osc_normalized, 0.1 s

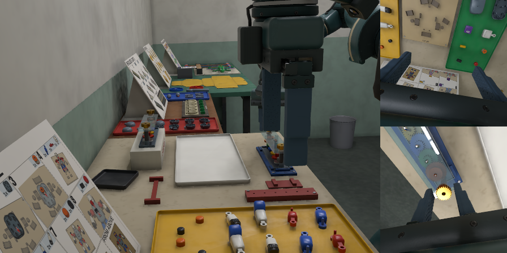R 289 -458 83, 0 0 -100, 97 -26 0, 36. L 426 375 305, 0 0 -100, 0 100 0, 110. Base. Camera 514 790 429, 2 -97 -26, -100 -1 -4

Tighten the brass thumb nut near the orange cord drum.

[0.000, 0.000, 0.000, -0.001, 0.000, 0.311, 0.34, 0.000, 0.000, 0.000, 0.000, 0.000, 0.000, -1.00, 0.000, 0.000, 0.000]
